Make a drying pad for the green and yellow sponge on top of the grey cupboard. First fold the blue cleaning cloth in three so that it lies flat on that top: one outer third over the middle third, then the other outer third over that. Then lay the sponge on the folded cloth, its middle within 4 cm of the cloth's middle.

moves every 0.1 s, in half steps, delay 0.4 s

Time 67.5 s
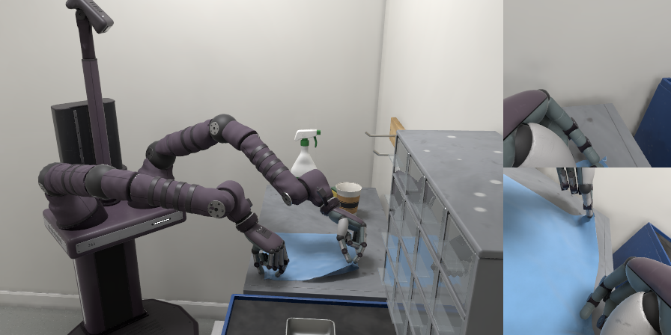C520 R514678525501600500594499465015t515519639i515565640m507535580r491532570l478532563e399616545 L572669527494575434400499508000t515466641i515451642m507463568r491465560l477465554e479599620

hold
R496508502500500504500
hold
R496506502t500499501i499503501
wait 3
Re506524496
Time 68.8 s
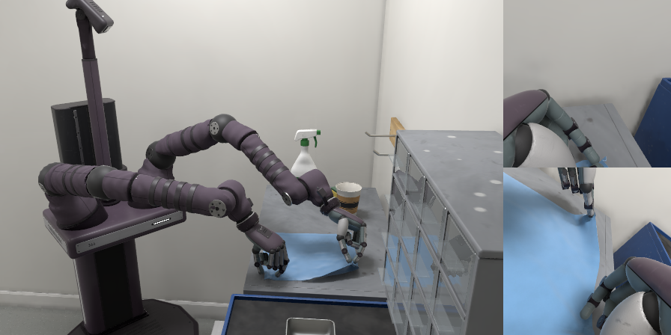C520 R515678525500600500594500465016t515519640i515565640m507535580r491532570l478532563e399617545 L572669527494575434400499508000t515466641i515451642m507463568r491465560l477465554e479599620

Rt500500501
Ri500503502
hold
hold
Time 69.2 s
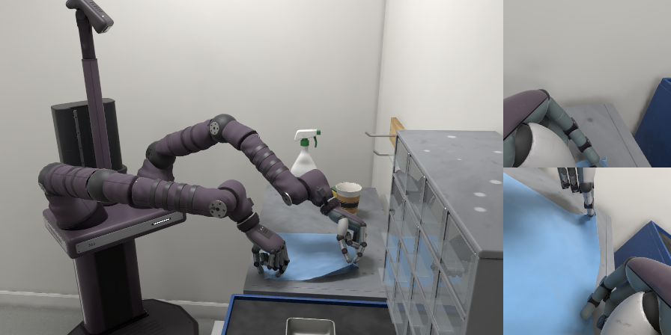C520 R515678525499600501594502465017t515518639i515565640m507535580r491532570l478532563e400619545 L572669527494575434400499508000t515466641i515451642m507463568r491465560l477465554e479599620

Ri500504501
hold
Re504542494
hold
R494508500500500500500
hold
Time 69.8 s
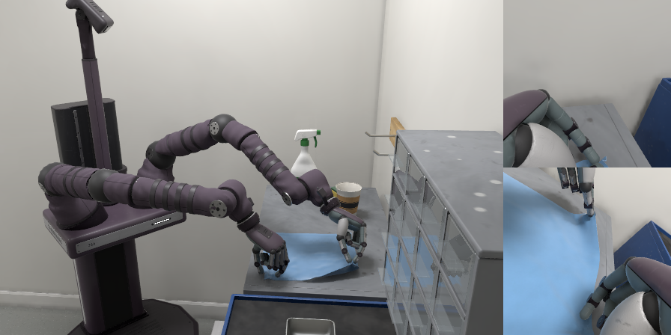C520 R515678525499600501594502465017t515518640i515565641m507535580r491532570l478532563e400619545 L572669527494575434400499508000t515466641i515451642m507463568r491465560l477465554e479599620

R494506500498500500500
hold
hold
hold
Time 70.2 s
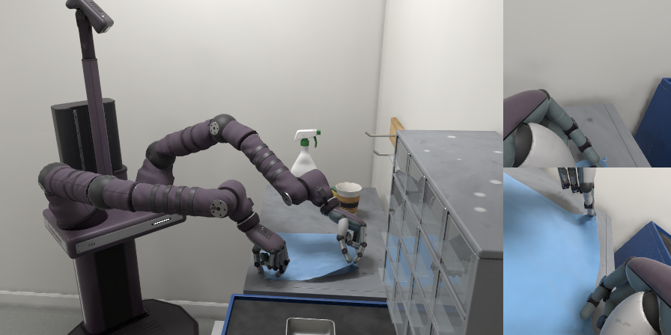C520 R515678525499600501594501466017t515518640i515565640m507535580r491532570l478532563e400623544 L572669527494575434400499508000t515466641i515451642m507463568r491465560l477465554e479599620

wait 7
Ri499503502
hold
hold
Ri499504501
hold
hold
hold
hold
hold
hold
Ri499504500
hold
hold
Ri500503501
Ri500502501
hold
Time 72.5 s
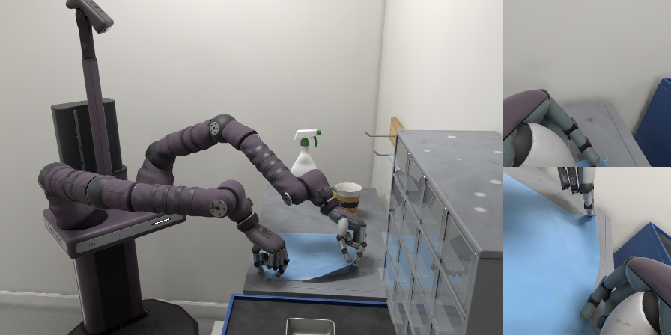C520 R514678525500600501594501466017t515518640i515566640m507535580r491532570l478532563e399623543 L572669527494575434400499508000t515466641i515451642m507463568r491465560l477465554e479599620

Rt500500499i500502501
hold
Ri500501501
hold
hold
Rt500500501i501501502
hold
hold
hold
Ri500501500
hold
Ri499501500
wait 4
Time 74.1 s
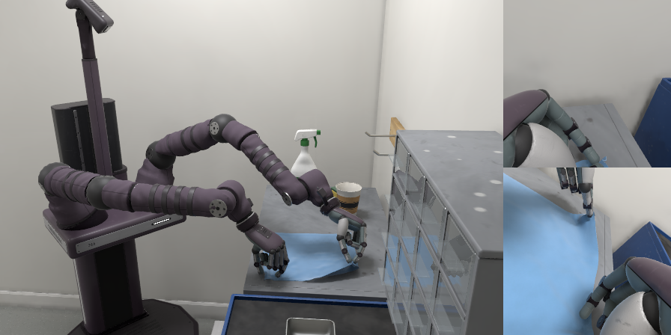C520 R514678524500600501594500465017t515518640i515566641m507535580r491532570l478532563e399623543 L572669527494575434400499508000t515466641i515451642m507463568r491465560l477465554e479599620

hold
R494506502500500500500
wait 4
Rt500500499
hold
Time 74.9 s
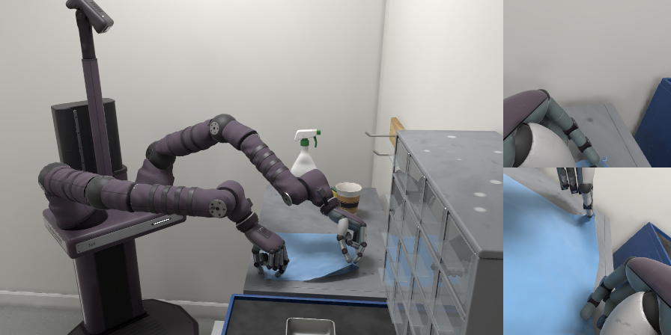C520 R514678525501600501594500465017t515518640i515566641m507535580r491532570l478532563e398623542 L572669527494575434400499508000t515466641i515451642m507463568r491465560l477465554e479599620

Ri501500500
Rt500504500i500495500
R498506502498500500500
R500506500i500495500
R502506500t500503500i500495500
R502506500t500503500i500495500
R504506500i500496500
R504506500t500504500i500496500
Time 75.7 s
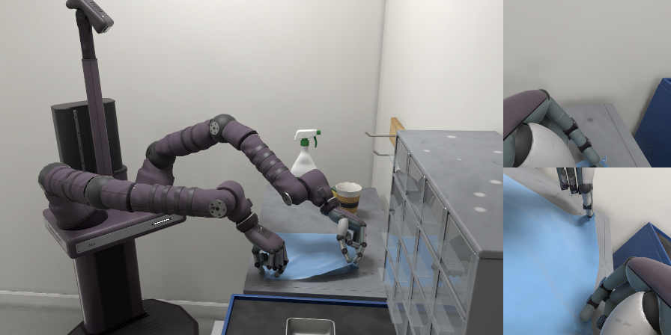C520 R515678524501600500594499465011t515522639i515562640m507535580r491532570l478532563e398623542 L572669527494575434400499508000t515466641i515451642m507463568r491465560l477465554e479599620

R504506500t500504500i500496500
R504506500i500496500
Rt500499500i500496500
R500504500i500496500
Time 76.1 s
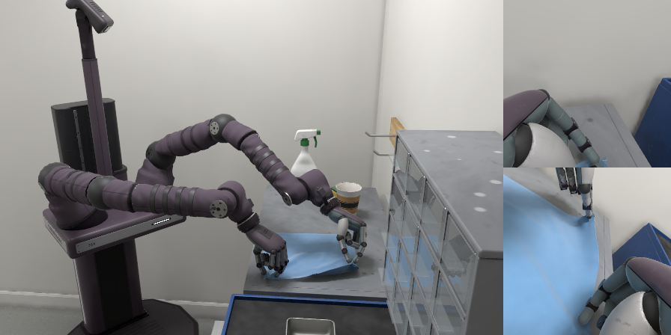C520 R515678524501600500594499465008t515523639i515557640m507535579r491532570l478532563e399624543 L572669527494575434400499508000t515466641i515451642m507463568r491465560l477465554e479599620

Ri500496500
Rt500501500i500496500
Rt500501500i500496500
R496506502i500496500
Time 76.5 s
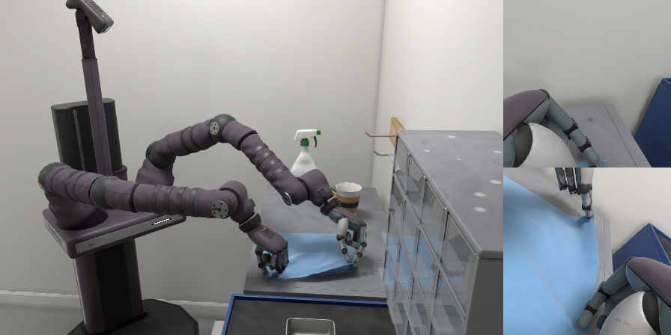C520 R516678524500600500594500465005t515523640i515552640m507535579r491532570l478532563e401624545 L572669527494575434400499508000t515466641i515451642m507463568r491465560l477465554e479599620

Ri500496500
Ri500496500
Ri500496500
Rt500506500i500497499l500500499e504532498
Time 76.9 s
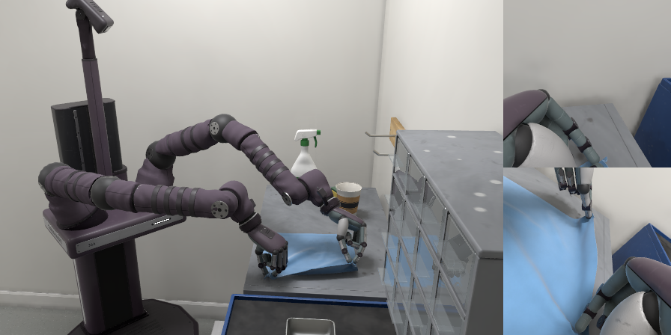C520 R517678524501600500594500465003t515523640i515547640m507535580r491532570l478532563e401624545 L572669527494575434400499508000t515466641i515451642m507463568r491465560l477465554e479599620

Rt501512498i502493496m500500497r500500497l500500497
Rt501516497i502489494m500500496r500500496
Rm500500496l500500497
Rt501514497m500500496r500501496l500501497
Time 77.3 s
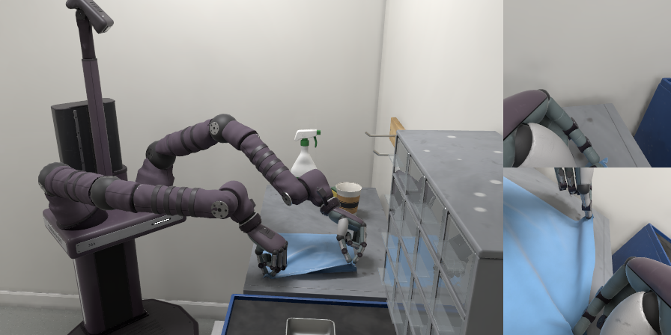C520 R517678524501600500594499465001t515523640i516543640m507535580r491532570l478532563e401624545 L572669527494575434400499508000t515466641i515451642m507463568r491465560l477465554e479599620

R498496502m500500496l500501497
R498484508490496500500i502490496m500500496r500501497l500501497
R500470518480494498500m500500496r500501497l500501497
R498456532470490498500t502514496i502489495m500500496r500501497l500501497
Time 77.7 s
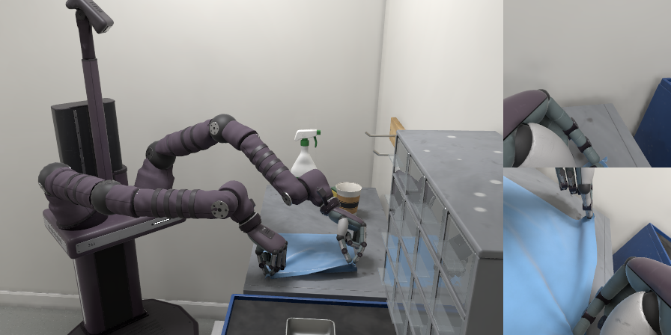C520 R516678524500600500594500465000t514526639i516541639m507535576r491532566l478532559e401628544 L572669527494575434400499508000t515466641i515451642m507463568r491465560l477465554e479599620

R496452542466490496500t502515496i502488494m500500496r500501497l500501497
R496456544468490496500m500501497r500501497l499501498
R498464540472492498500m500501497l499501498
R498478526482494498500m500502498r500502498l499501499
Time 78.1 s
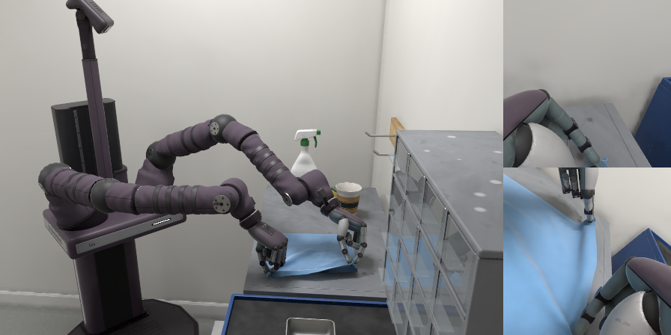C520 R517675525501600494595498467000t515527640i517541640m507535571r491534562l478534555e401626544 L572669527494575434400499508000t515466641i515451642m507463568r491465560l477465554e479599620

hold
hold
Rt502511497
hold
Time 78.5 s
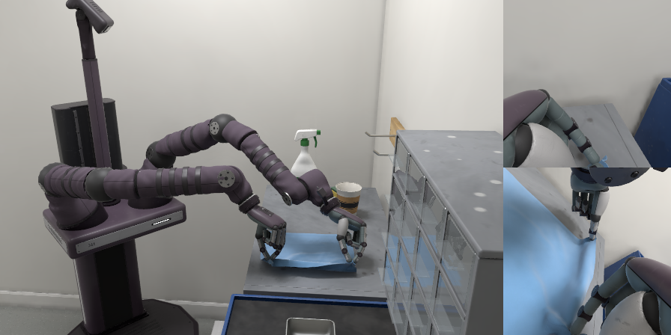C520 R517669531503597476596491474000t515529639i519540640m507537566r491535558l477535552e398617544 L572669527494575434400499508000t515466641i515451642m507463568r491465560l477465554e479599620

Ri498493495
hold
hold
hold
hold
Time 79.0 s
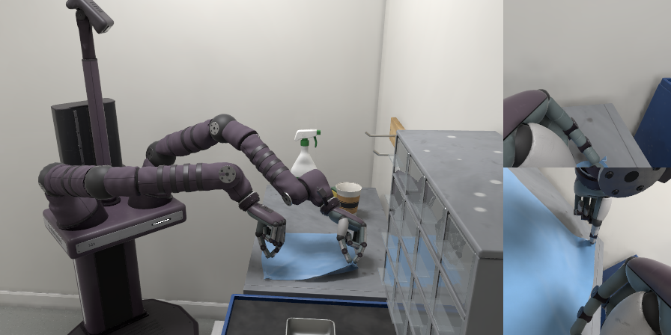C520 R517668532503596474596490475000t514531639i519539639m507538566r491537557l477535552e398616544 L572669527494575434400499508000t515466641i515451642m507463568r491465560l477465554e479599620

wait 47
R496500494504502500500t503509498i501495497m500500501r500499501
R492506482514506500500t503500500i500507500m500500504r500498505l501498504
R490512468524510502500t502491501i499519502m500496508r500497509l501497508
R488516460532512502500t502487501i499523502m499498512r500499508l500499507
R488520458532512502500r500499507l500499506
R488528462530512502500m500500506r500498505l500499504
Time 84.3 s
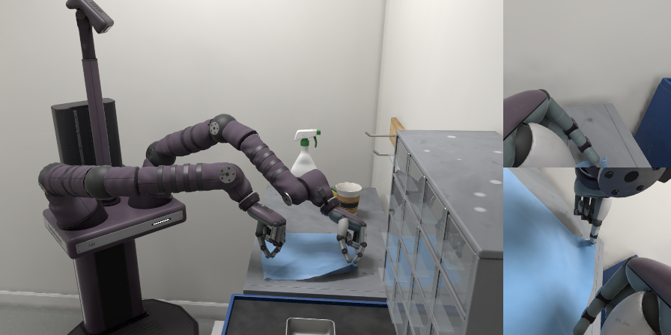C520 R517668532503597474596490475000t513531639i516541639m507538566r491537557l477535552e398616544 L572669527494575434400499508000t515466641i515451642m507463568r491465560l477465554e479599620

R490534470522508502500t500498500m500500502
R492540484
R494534494506502500500
R496524498
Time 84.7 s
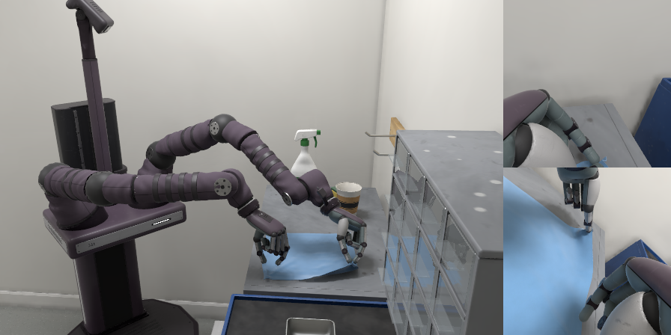C520 R516671527501599490595496468014t515521639i515564641m506535578r491534567l477533560e398621543 L572669527494575434400499508000t515466641i515451642m507463568r491465560l477465554e479599620

R496514500
R496512500
R496510500
R496508500
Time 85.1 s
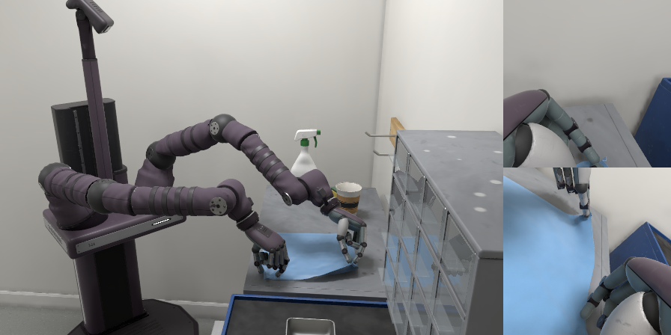C520 R514677523500600500593500464017t515519639i515566641m506535580r491532570l478532563e399626542 L572669527494575434400499508000t515466641i515451642m507463568r491465560l477465554e479599620

hold
R496506500
hold
hold
hold
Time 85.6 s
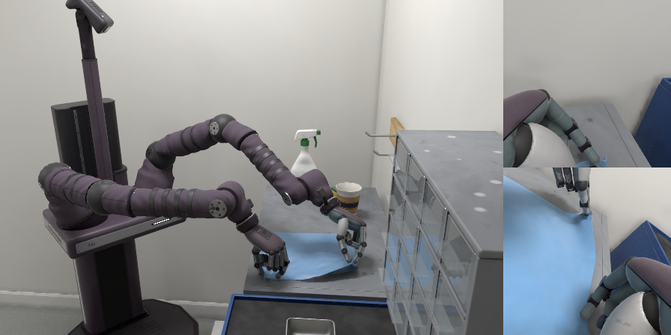C520 R515678523501600500593499464017t515518639i515565640m506535580r491532570l478532563e399627542 L572669527494575434400499508000t515466641i515451642m507463568r491465560l477465554e479599620

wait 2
Ri500501501
hold
R498506500t500505500i500496500
R504506496i500495500
R510506496t500505500
R512506496t500504500i500496500
R508506498t500504500i500496501
Rt500505500
Rt500506500i500496501
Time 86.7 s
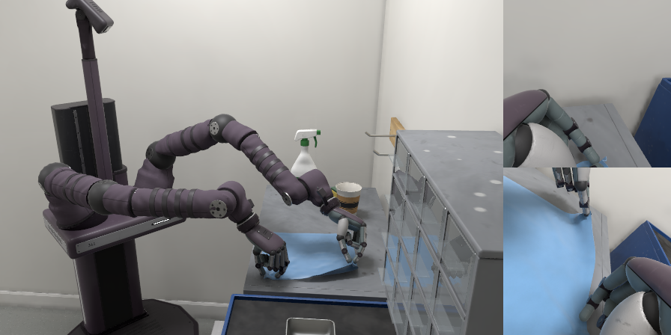C520 R515678523500600500593500464012t515521640i515561640m506535580r491532570l478532563e400627543 L572669527494575434400499508000t515466641i515451642m507463568r491465560l477465554e479599620

Rt500505500i500496500
Rt500505500i500495500
Rt500505500i500495500
Rt500506500i499496500
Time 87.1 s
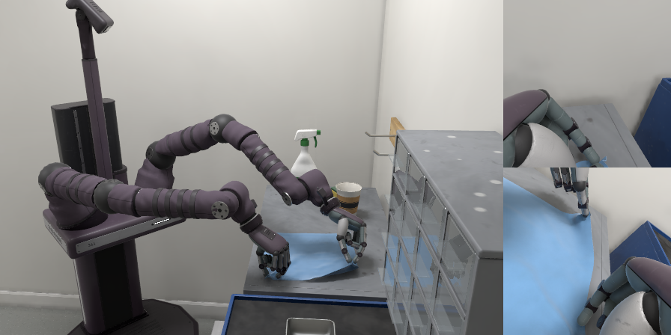C520 R517678522500600500593500464007t515523640i515556640m506535580r491532570l478532563e402628546 L572669527494575434400499508000t515466641i515451642m507463568r491465560l477465554e479599620

Rt500506499i499495500
R496506500t500507499i500495500
R496504500t500507499i501495500
R494502502t500505500i501495500
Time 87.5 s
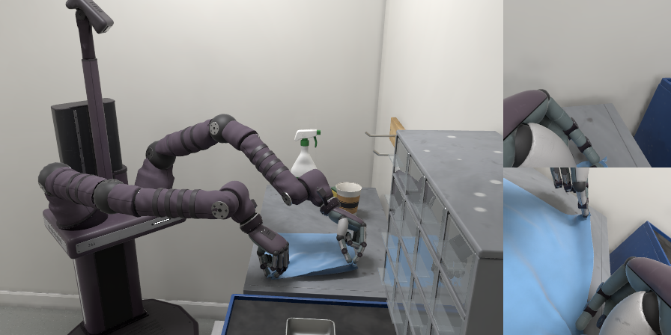C520 R517678522500600500593500464001t515527640i516550641m506535580r491532570l478532563e402628546 L572669527494575434400499508000t515466641i515451642m507463568r491465560l477465554e479599620

Rt500506500i500500499
Rt500504499i500500499
R496504502t501508498i501492497m500500499r500500499l500500499
Rt501512496i502486495m500500496r500500496l500500497
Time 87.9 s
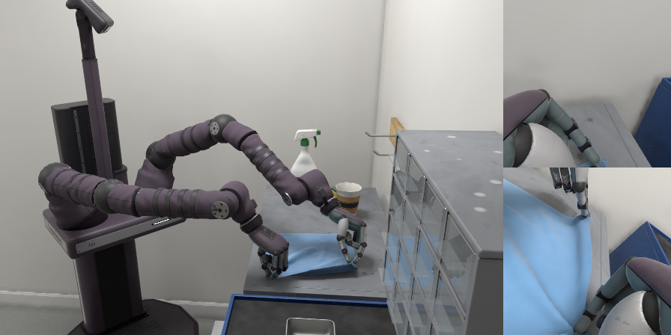C520 R517678522500600500593500464000t515530640i515546641m506535580r491532570l478532563e402628546 L572669527494575434400499508000t515466641i515451642m507463568r491465560l477465554e479599620

Rt502516495i503483493
Rm500500496r500500496l500501497
Rm500500496r500501496l500501497
Rt501516495m500500496l500501497
Rm500500496r500501497l500501497
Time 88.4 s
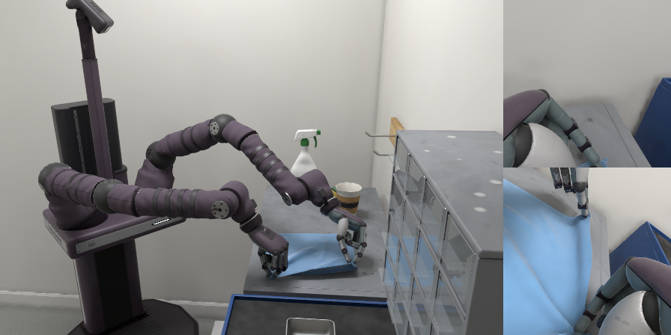C520 R517678522500600500593500464000t515531640i515546641m506535579r491532569l478532562e402627545 L572669527494575434400499508000t515466641i515451642m507463568r491465560l477465554e479599620

R496502502m500500496r500501497l500501497
Rm500500496r500501497l500501497
R496496502m500501496r500501497l500501497
R496486510492498500500m500501497r500501497
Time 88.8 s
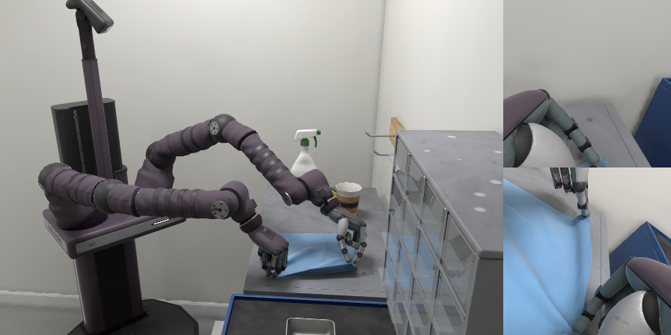C520 R517678522500600500593500464000t516531640i516545641m507536573r491533564l478533558e402627545 L572669527494575434400499508000t515466641i515451642m507463568r491465560l477465554e479599620

R496472518482494500500m500501497r500502498l500501498
R498456532472492498500m500501498
R498452540466490498500
R500456542466490496500
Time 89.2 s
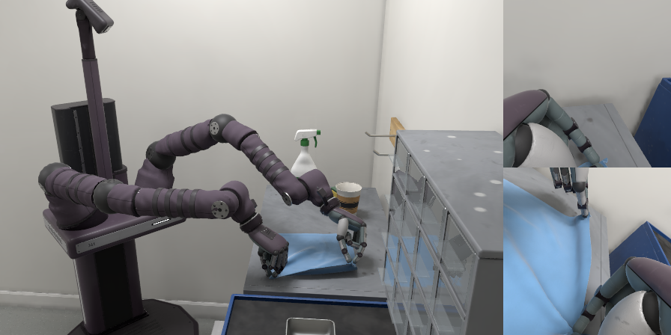C520 R517678522500600500593500464000t516531640i517545641m507536568r491534560l478534554e402627545 L572669527494575434400499508000t515466641i515451642m507463568r491465560l477465554e479599620

R500466538470490498500
R498478526480494498500
hold
R496496504
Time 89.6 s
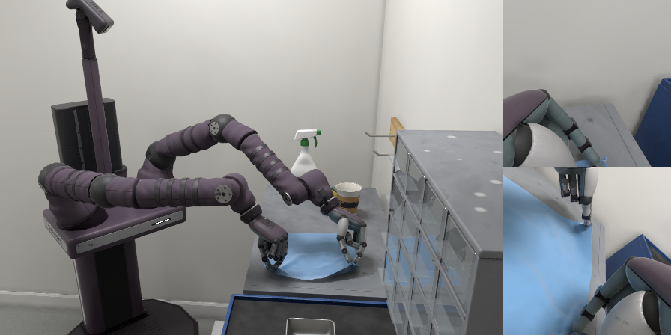C520 R517672526501599487594495468000t516531640i517545641m507537566r491536558l478535552e400621545 L572669527494575434400499508000t515466641i515452642m507463568r491465560l477465554e479599620

hold
hold
hold
hold
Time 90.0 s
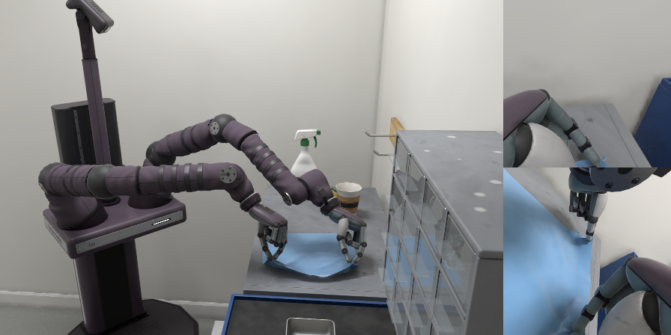C520 R518668530503596473596490473000t516531640i517545641m507538565r491536558l478535552e399616545 L572669527494575434400499508000t515466641i515452642m507463568r491465560l477465554e479599620

hold
hold
hold
hold
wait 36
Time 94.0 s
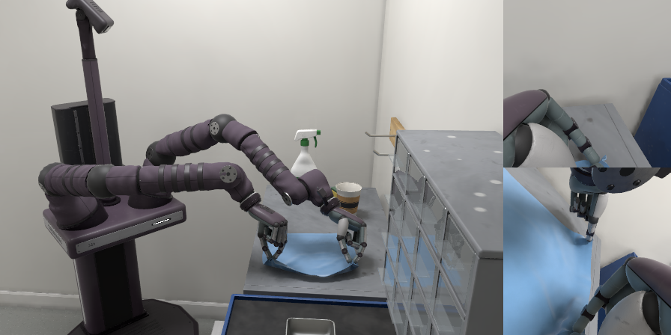C520 R518668530503596473596490473000t516531640i517545641m507538565r491536558l478535552e399616545 L572669527494575434400499508000t515466641i515452642m507463568r491465560l477465554e479599620

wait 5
R496496502498498500500 L496496504498500500500
R496492514490496498500 L500490518492498500500
R496486530482494498500 L502486534484496500500
R494482546472492496500 L506482552476496500500
R494482556466490494500 L506488564470496502500
R496490564462490492500 L506496568468494502500
R498500566462490492500 L502506568468494502500
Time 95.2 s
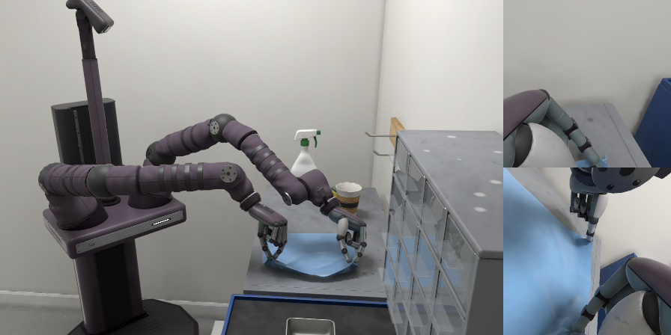C520 R518668530503596472596489474000t516531640i517545641m507538565r491536558l478535552e399615545 L572669527494574433400499508000t515466641i515452642m507463568r491465560l477465554e479598620

R498512568462490492500 L500514562472496500500
R498522564464492494500 L500520560476496500500
R498526562470492494500 L500522552480498500500
R498526558476494496500 L500524548484498500500
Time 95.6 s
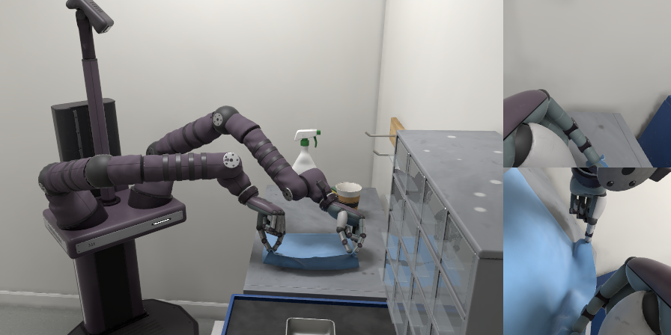C520 R517665538508589456597482481000t516531640i517545641m507538565r491536558l478535552e398608548 L574667537496563422400499505000t515466641i515452642m507463568r491465560l477465554e481593629

R496524550482496496500 L500522542488498500500
R498520542488498498500e520512522 L500518536
R498512528 L498512524496500500500
R498506514
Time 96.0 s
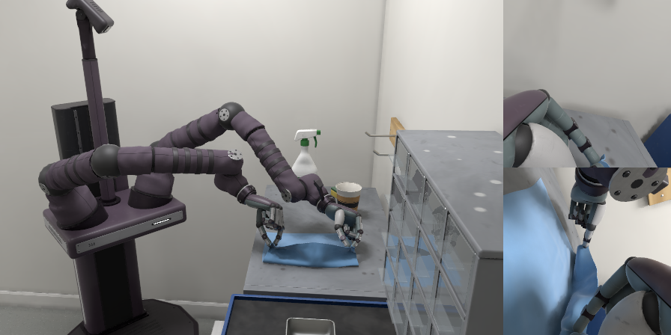C520 R518668548514578438597476491000t516531640i517545641m507538565r491536558l478535552e402604554 L575669546498550414400499502000t515466641i515451642m507463568r491465560l477465554e485593638

hold
hold
R496498500
hold
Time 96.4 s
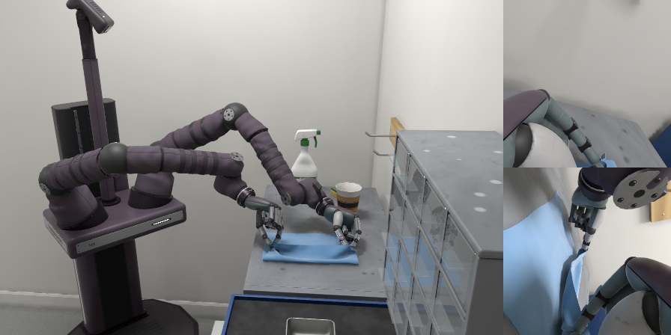C520 R518671555516572432596474495000t516531640i517545641m507538565r491536558l478535552e405605558 L575673553499546411400499501000t515466641i515451642m507463568r491465560l477465554e487594643

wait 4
R496498504 L498496504i502510496
R496498508t500510496i501492495m500500502r500499502l500499502 L500496508t500495498i501505497m499500502r500501502l500501502
R494496518t500498498i499507498m500498509r500498506l500498505 L504494514502500500500t500506499i500493498r500502506l500502505
R492492524t499489499i498518499m500498507r501495509l501496508 L508490520504500500500t500514499i500485499m499502509r500501507l500501506
R490488530t499486500i498520500m500498510r500497510l501497507 L510486524508500498500t500516499i500483499m500501505r500501507l500501506
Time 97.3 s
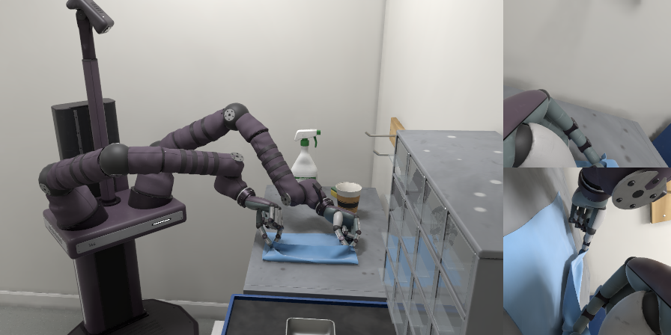C520 R518672556516572432596474495000t516531640i517545641m507538565r491536558l478535552e405605558 L575673553498545411400499502000t515466641i515451642m507463568r491465560l477465554e488595644

R490482530i499514501m500499507l500499506 L510480528508500498500t500511500i500489500r500501505l500501504
R494476528t500496500 L506474526508500498500t500504500m500500505
R496470524i501500500 L504468524508500500500
R498474520506500500500i500499500 L502470520514500500500
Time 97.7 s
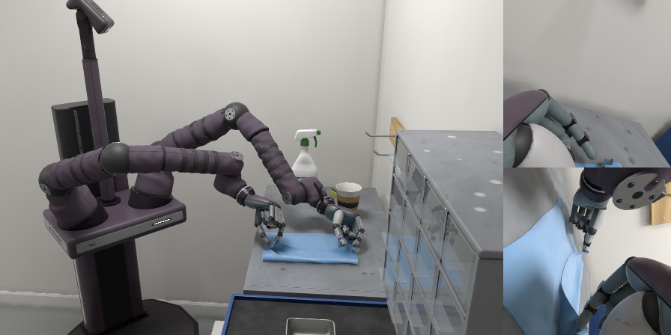C520 R518671559516572432596474495006t515526639i515557640m507536573r491532566l478532558e406604559 L577673555498546411400499502007t515475640i515441641m506465574r491466566l477467559e488594645

R500480520514498502500 L500478520522502498500
R502486524522498506500 L500482520532504498500
R502486528528498508500 L500484524538504498500
R500486532532498508500 L502480528542504498500
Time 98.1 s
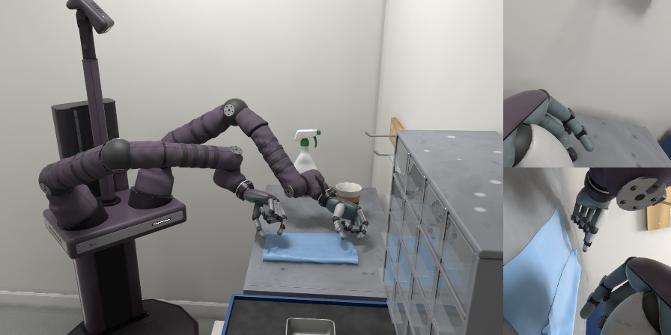C520 R517667563516572432596474495017t515518639i515566640m507535579r491532570l478532563e406602561 L578669560499551414400500501017t515482640i515434640m506465580r491467570l477468562e487591648

R500484534534498508500 L502480530544506498500
R500484534534498508500 L502482530544506498500
R502486536534496508500 L502482530544506498500
R502486534534498508500 L502484528544506498500
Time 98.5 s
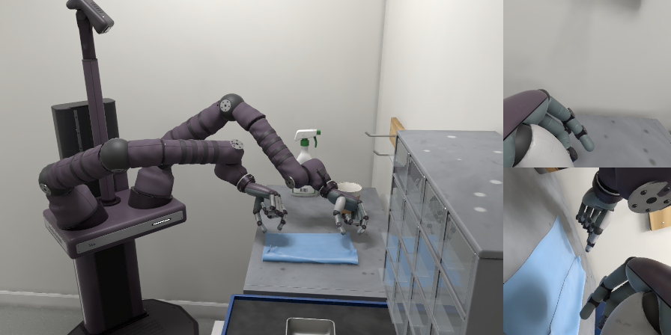C520 R518666568514580442597478493016t515519639i515565640m507535579r491532570l478532563e405602561 L579667564498565424400500503017t515482640i515434640m506465580r491467570l477468562e484587648

R502488530534498508500e506530488 L500482528546506498500e498498496
R502486532534498510500 L502484528546506498500e502504492
R502486532534498510500 L502484528546504498500e502506486
R502486532534498508500 L500486526544504498500
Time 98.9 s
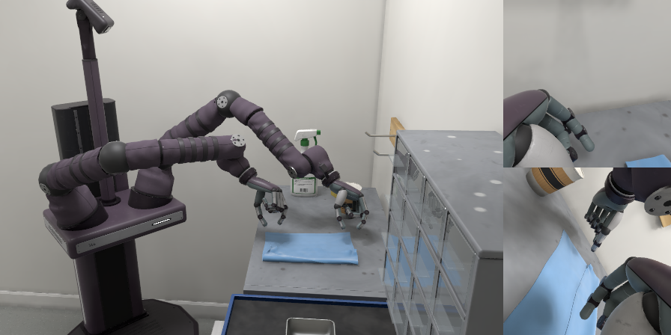C520 R518664575511591459598484490016t515519639i515565640m507535579r491532570l478532563e405603559 L580665570496582443400500507017t515482640i515434640m506465580r491467570l477468562e482584648

R502488532532498508500 L498484526544506498500
R502490530530498508500 L500484524542506498500
R500490528526498506500 L500486524540506498500
R500494522522498506500 L498490518534504498500
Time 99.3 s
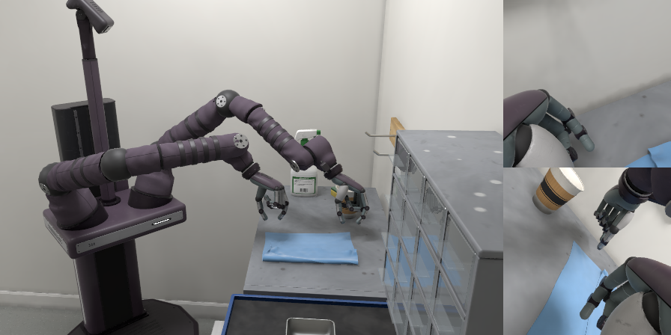C520 R519662581506597478599492489016t515519639i515565640m507535579r491532570l478532563e406608557 L581663576496594467400499510017t515482640i515434640m506465580r491467570l477468562e481584647

R498492516518498504500 L496494514526502498500
L496494510
hold
L498496502502500500500
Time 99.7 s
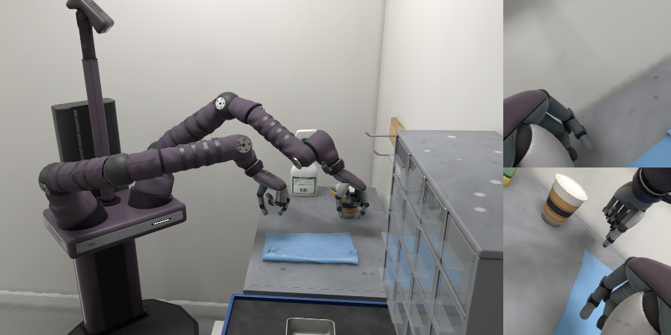C520 R520661587502600493599497489016t515519639i515565640m507535579r491532570l478532563e408612557 L581661581497599488401498512017t515482640i515434640m506465580r491467570l477468562e481585643

hold
hold
hold
R494510496 L494508500500498500500
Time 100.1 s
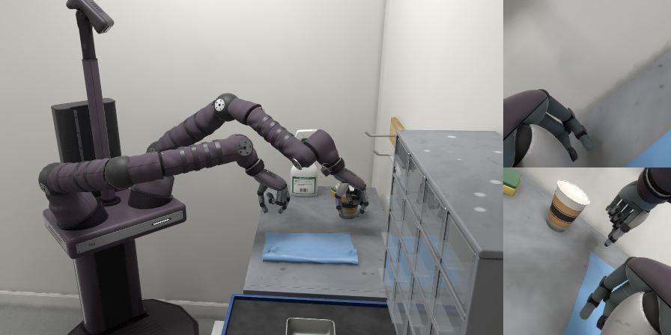C520 R520660589500600501599500490016t515519639i515565640m507535579r491532570l478532563e408614557 L581661583497600500401498513017t515482640i515434640m506465580r491467570l477468562e481585641

R490530490 L488528500500494500500
R486554482498502500500 L482552500500492500500
R484570478 L480568500500490498500
R486574482498502498500 L484570500500490498500
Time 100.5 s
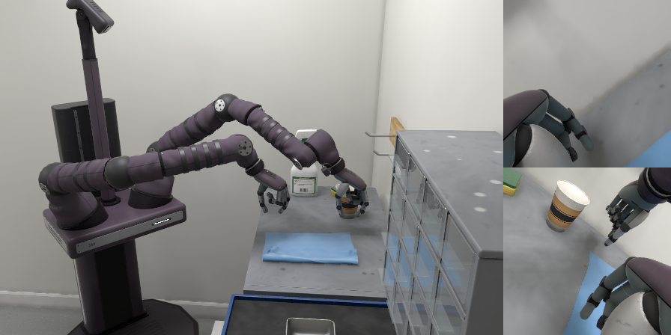C520 R520660589500600501599500490016t515519639i515565640m507535579r491532570l478532563e408614557 L581661583497600500401497513017t515482640i515434640m506465580r491467570l477468562e481586641

R490568488 L488562500
R494550496 L494546502
R496530500 L496528500
R496514500 L496514500
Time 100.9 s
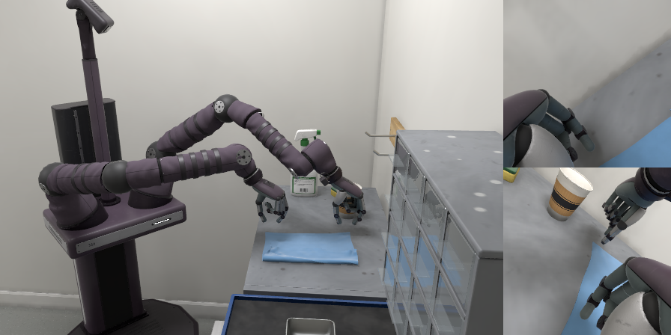C520 R518670586500600500599500489016t515519639i515565640m507535579r491532570l478532563e407616554 L579670583497600500400497508017t515482640i515434640m506465580r491467570l477468562e481586639

R496508500 L496508500
hold
hold
Rt500500501 L496506500
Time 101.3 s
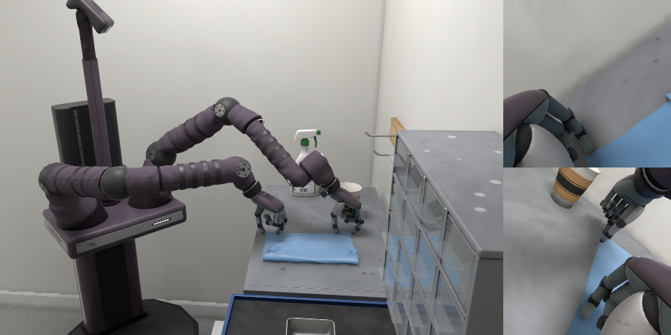C520 R517678585501600500599499488016t515519639i515565640m507535579r491532570l478532563e406620552 L579677583498600500400498506017t515482640i515435640m506465580r491467570l477468562e481588637

R498506500 Lt500499500i500500501
hold
R496506500
R496506500i500501501
Ri501501501
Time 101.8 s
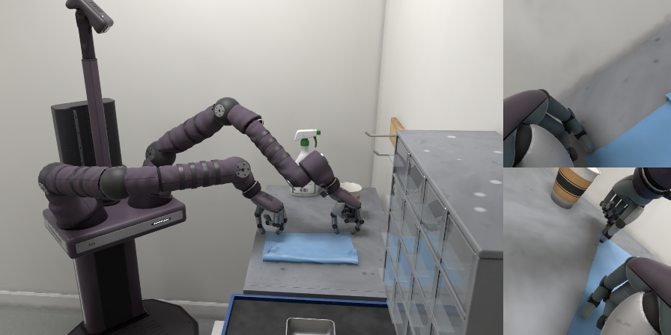C520 R517678585501600500599499488016t515519639i515565640m507535579r491532570l478532563e406620552 L579677583498600500400498506018t515482640i515435640m506465580r491467570l477468562e481588636

Rt500499500 Li500499501
Lt501498500
Rt500505500i500495500 Lt501494500i500505500
R500506500 L492506500t500495500
R502506500i500495500 L490506500t500495500i500505500
R504504500t500505500i500495500 L488504502t499496500i500506500
R504504500t500505500i500495500 L488504502t500496500i500505500
